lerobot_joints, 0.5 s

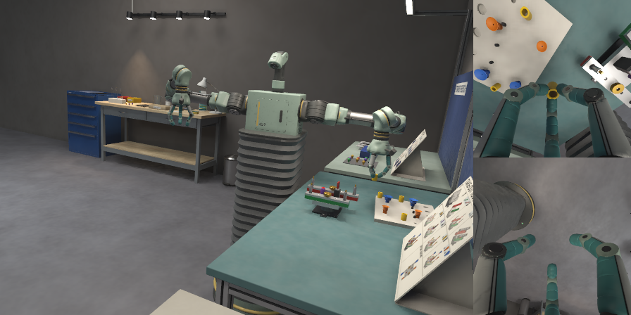R joints 124 87 -95 128 -128 145 -103, 283 -420 270, 0 0 -100, 1 -100 0, 63, tips 0 -39 147, 34 20 147, -34 20 147. L joints 114 99 -106 117 -133 122 -52, 292 523 161, 0 1 -100, 88 -48 0, 14, tips 0 16 145, 13 -7 145, -11 -7 144. Torso joints 399. Base. Camera 1818 453 513, -92 -33 -23, -36 93 7
{"right_j1.pos": 123.7, "right_j2.pos": 87.4, "right_j3.pos": -95.0, "right_j4.pos": 128.4, "right_j5.pos": -127.5, "right_j6.pos": 144.6, "right_j7.pos": -103.3, "right_grip.pos": 44, "right_thumb_x.pos": 0.0, "right_thumb_y.pos": -38.9, "right_thumb_z.pos": 146.8, "right_index_x.pos": 34.5, "right_index_y.pos": 20.2, "right_index_z.pos": 147.1, "right_middle_x.pos": -33.9, "right_middle_y.pos": 19.7, "right_middle_z.pos": 146.9, "left_j1.pos": 114.2, "left_j2.pos": 98.6, "left_j3.pos": -105.9, "left_j4.pos": 117.3, "left_j5.pos": -132.5, "left_j6.pos": 122.5, "left_j7.pos": -51.7, "left_grip.pos": 10, "left_thumb_x.pos": 0.0, "left_thumb_y.pos": 16.4, "left_thumb_z.pos": 145.4, "left_index_x.pos": 12.6, "left_index_y.pos": -7.4, "left_index_z.pos": 144.7, "left_middle_x.pos": -11.4, "left_middle_y.pos": -7.0, "left_middle_z.pos": 144.4, "t1.pos": 399.1, "forward.pos": 0.0, "left.pos": 0.0, "turn_left.pos": 0.0}

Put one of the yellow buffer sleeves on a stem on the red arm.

{"right_j1.pos": 123.9, "right_j2.pos": 87.6, "right_j3.pos": -94.9, "right_j4.pos": 128.6, "right_j5.pos": -127.5, "right_j6.pos": 144.8, "right_j7.pos": -103.4, "right_grip.pos": 44, "right_thumb_x.pos": 0.0, "right_thumb_y.pos": -39.6, "right_thumb_z.pos": 146.6, "right_index_x.pos": 34.2, "right_index_y.pos": 20.1, "right_index_z.pos": 147.1, "right_middle_x.pos": -33.6, "right_middle_y.pos": 19.4, "right_middle_z.pos": 146.8, "left_j1.pos": 110.0, "left_j2.pos": 83.6, "left_j3.pos": -106.7, "left_j4.pos": 116.8, "left_j5.pos": -123.9, "left_j6.pos": 112.4, "left_j7.pos": -32.4, "left_grip.pos": 0, "left_thumb_x.pos": 0.0, "left_thumb_y.pos": 1.7, "left_thumb_z.pos": 137.8, "left_index_x.pos": -2.9, "left_index_y.pos": 2.6, "left_index_z.pos": 135.2, "left_middle_x.pos": 3.1, "left_middle_y.pos": 3.4, "left_middle_z.pos": 134.9, "t1.pos": 399.1, "forward.pos": 0.0, "left.pos": 0.0, "turn_left.pos": 0.0}
